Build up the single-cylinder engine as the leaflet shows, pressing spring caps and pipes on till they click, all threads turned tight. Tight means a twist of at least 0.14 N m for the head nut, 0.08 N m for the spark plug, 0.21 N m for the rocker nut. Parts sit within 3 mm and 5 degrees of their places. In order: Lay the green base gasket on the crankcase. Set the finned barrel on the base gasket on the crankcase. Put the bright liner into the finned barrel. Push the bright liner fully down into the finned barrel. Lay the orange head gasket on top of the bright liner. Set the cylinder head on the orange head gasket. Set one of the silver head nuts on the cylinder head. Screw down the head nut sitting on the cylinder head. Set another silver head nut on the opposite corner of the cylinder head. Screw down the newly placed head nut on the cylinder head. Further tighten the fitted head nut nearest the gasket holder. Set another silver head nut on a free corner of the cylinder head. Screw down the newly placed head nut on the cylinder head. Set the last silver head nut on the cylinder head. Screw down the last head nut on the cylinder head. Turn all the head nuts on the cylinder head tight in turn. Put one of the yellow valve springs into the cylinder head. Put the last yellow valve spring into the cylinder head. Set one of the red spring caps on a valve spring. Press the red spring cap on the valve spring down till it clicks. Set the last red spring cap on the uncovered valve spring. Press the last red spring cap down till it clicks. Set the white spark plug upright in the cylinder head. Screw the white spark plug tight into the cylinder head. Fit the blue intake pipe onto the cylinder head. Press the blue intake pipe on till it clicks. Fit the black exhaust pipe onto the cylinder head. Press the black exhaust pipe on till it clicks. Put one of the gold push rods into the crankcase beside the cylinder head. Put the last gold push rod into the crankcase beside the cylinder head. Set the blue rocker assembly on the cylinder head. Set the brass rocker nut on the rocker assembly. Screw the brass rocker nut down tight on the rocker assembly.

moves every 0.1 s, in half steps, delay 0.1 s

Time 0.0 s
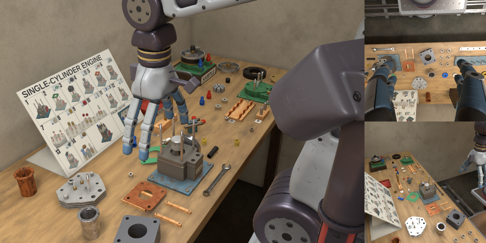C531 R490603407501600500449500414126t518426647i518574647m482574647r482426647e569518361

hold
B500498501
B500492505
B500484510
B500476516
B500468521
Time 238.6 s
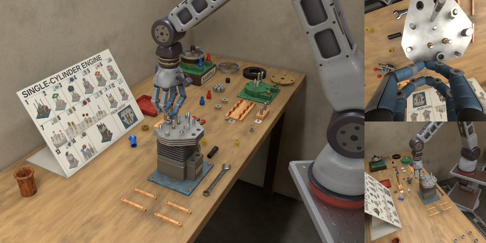C531 R492645502499600498425498434000t519492642i518507643m482505641r482496641e563529467

R513508506503576495500t500529479i500457462m500461466r500539466
R513508506501578498500i500456461m500460465r500540465
R515508503500580500500t500530478i500456460r500541464
R516508501500580500500t500531477i500455459m500459463r500541463
R514508500501580498500
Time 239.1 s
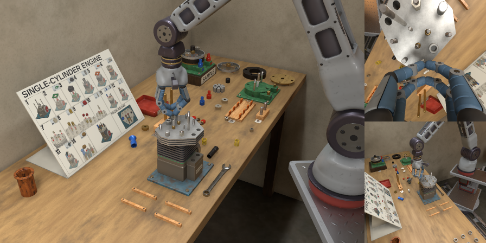C531 R495645503500600499400500497000t518492642i518507643m482505641r482496641e564528467

R514508497501578498500t500532476i500454457m500458462r500542461
R512508496501568498500
R511508495500556500500
R509508494498546499500
R508508496498542499500
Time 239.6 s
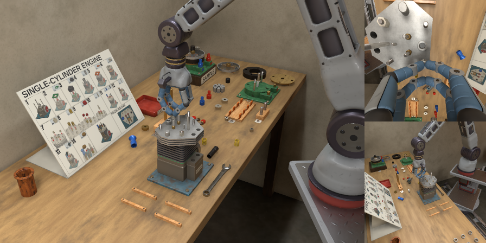C531 R498645503499600500414500551000t518492642i518507643m482505641r482496641e566527466

R506508495499538497500
R506508495501534498500
R503508495501520498500
hold
hold
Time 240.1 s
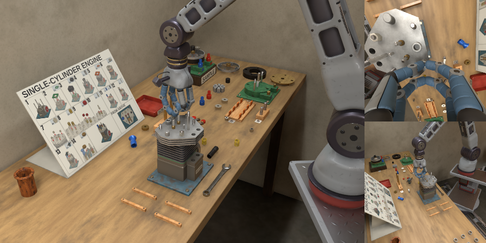C531 R498645502500600500428500569000t518492642i518507643m482505641r482496641e566527466

Ri500455458r500542462
Rt500524485i500463472m500467476r500533476
Rt500505498i500488494m500491496r500509496
Rt500491504i500509503m500512505r500488505
R502508497t500488505i500513504m500514505r500485505
Rt500486506i500515505
Rt500484506i500512503r500492502
Ri500503501
R498502499500502500500t500499500i500499500r500497501
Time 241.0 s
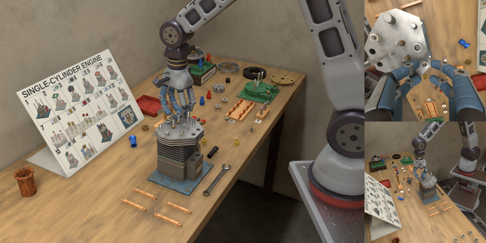C531 R499646502500600500427500569027t518478647i518521647m482518646r482483646e566527466

Rt500502499
Rt500503499r500496501
hold
Rr500495502
Rt500501500
Rr500495502
R501502498500496500500r500495502
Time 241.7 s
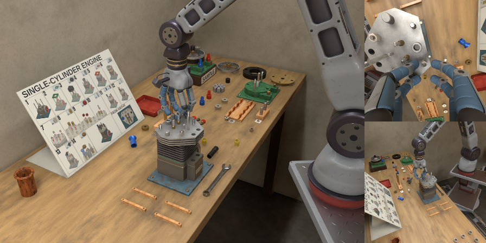C531 R499646502500600500428500569023t518481647i518520647m482519646r482482646e566527466

R498502499500480500500
R494502501500456500500r500494501
R488500504500422500500
R484500506500394500500r500498500
R482500505500380500500
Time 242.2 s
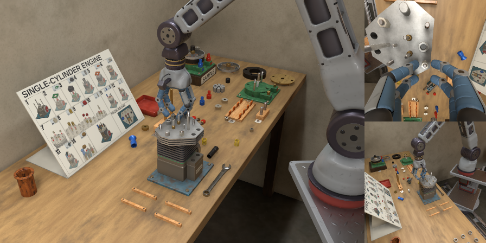C531 R496646503501600500401501513023t518481647i518520647m482519646r482477648e564528467

R483500500500384500500r500503499
R488502499500424500500r500504499
hold
hold
hold
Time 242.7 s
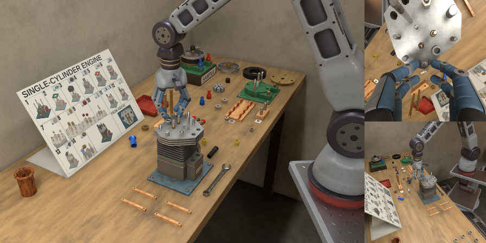C531 R494646503501600500405500470022t518481647i518519647m482519646r482480647e562529467

hold
hold
R500502500
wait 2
Rt500503500i500496500m500497500r500503500
Rt500505500i500495500m500496500r500505500
Rt500505500i500495500r500505500
Rt500505500i500495500m500496500r500505500
Rt500505500i500495500m500496500r500505500
Rt500500499i500495500m500496500r500505500
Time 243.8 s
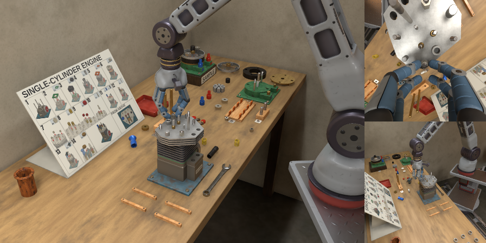C531 R494646503501600500405501470013t518486647i518515647m482514646r482487647e562529467

Rt500499500i500494500m500496501r500505500
Ri500499500m500496501r500505500
Rm500495500r500505500
R502504501500498500500m500494500r500505500
Rt500510496i500486494m500487494r500512494
